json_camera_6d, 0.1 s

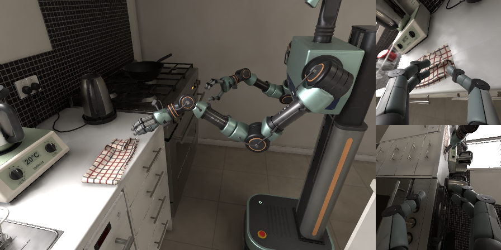R 117 -171 1228, -83 48 -29, -25 -77 -58, 52, tips 0 -35 146, 12 34 147, -12 34 147. L -203 26 938, -86 50 7, 20 21 96, 32, tips 0 25 145, 12 -24 147, -12 -24 146. Camera 1432, -2 -87 -49
{"right": {"position": [0.117, -0.171, 1.228], "rotation": [0.502, 0.410, -0.761, -0.250, -0.774, -0.581], "gripper": 0.052, "thumb": [0.000, -0.035, 0.146], "index": [0.012, 0.034, 0.147], "middle": [-0.012, 0.034, 0.147]}, "left": {"position": [-0.203, 0.026, 0.938], "rotation": [-0.467, -0.837, 0.285, 0.201, 0.213, 0.956], "gripper": 0.032, "thumb": [0.000, 0.025, 0.145], "index": [0.012, -0.024, 0.147], "middle": [-0.012, -0.024, 0.146]}}

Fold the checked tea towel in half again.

{"right": {"position": [0.117, -0.171, 1.228], "rotation": [0.502, 0.410, -0.761, -0.250, -0.774, -0.581], "gripper": 0.052, "thumb": [0.000, -0.035, 0.146], "index": [0.012, 0.034, 0.147], "middle": [-0.012, 0.034, 0.147]}, "left": {"position": [-0.199, 0.019, 0.931], "rotation": [-0.432, -0.788, 0.439, 0.287, 0.342, 0.895], "gripper": 0.039, "thumb": [0.000, 0.029, 0.145], "index": [0.012, -0.028, 0.147], "middle": [-0.012, -0.028, 0.146]}}
